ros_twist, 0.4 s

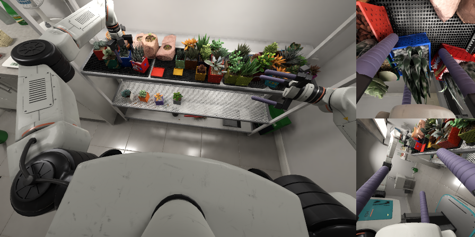R 505 -297 208, 37 91 -18, 85 -41 -33, 116. L 763 438 65, 0 0 -100, 20 -98 0, 100. Camera 115 7 605, 41 6 -91, 13 -99 0

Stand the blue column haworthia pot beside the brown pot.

right_twist: {linear: {x: 0.000, y: 0.000, z: 0.000}, angular: {x: 0.00, y: 0.00, z: 0.00}}
right_gripper: {position: 0.116}
left_twist: {linear: {x: 0.000, y: 0.001, z: -0.002}, angular: {x: 0.00, y: 0.01, z: 0.00}}
left_gripper: {position: 0.080}
